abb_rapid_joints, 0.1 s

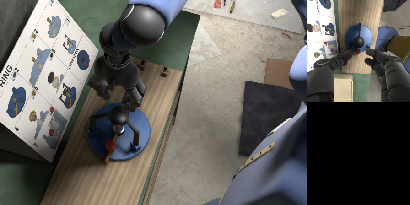R joints 131 8 -99 115 -69 35 -1, 528 152 256, 0 0 -100, -93 -37 0, 36, tips 0 -30 176, 15 29 178, -15 29 178. Torso joints 583. Camera 103 640 1428, 26 -40 -88, -78 -62 6
MoveAbsJ [131.1,8.2,-98.8,115.1,-68.7,35.1,-1.0], vmax, fine, tool0;
g_MoveTo 36.3;
Set_thumb [0.0,-30.0,176.2];
Set_index [15.2,28.7,178.2];
Set_middle [-15.2,28.8,178.3];
Set_torso [582.7];

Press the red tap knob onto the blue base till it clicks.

MoveAbsJ [130.9,8.3,-99.0,115.3,-68.7,34.9,-1.0], vmax, fine, tool0;
Set_thumb [0.0,-30.1,176.1];
Set_index [15.2,28.6,178.1];
Set_middle [-15.2,28.7,178.4];
